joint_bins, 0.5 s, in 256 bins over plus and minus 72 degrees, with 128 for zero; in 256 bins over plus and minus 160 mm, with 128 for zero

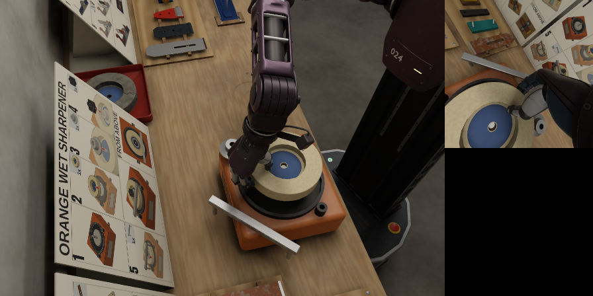R joints 108 9 -114 72 -77 68 -121, 553 34 1004, -39 3 -92, 92 3 -39, 29, tips 13 18 105, 16 60 106, 2 60 106, -10 53 103, -23 54 92. Torso joints 656. Base. Camera 841 322 1676, -32 -47 -82, -84 54 2

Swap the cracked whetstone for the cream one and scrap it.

126 127 127 128 127 127 129 45 128 128 128 128 128 128 128 128 128 128 128 128 128 128 128 128 128 128 128
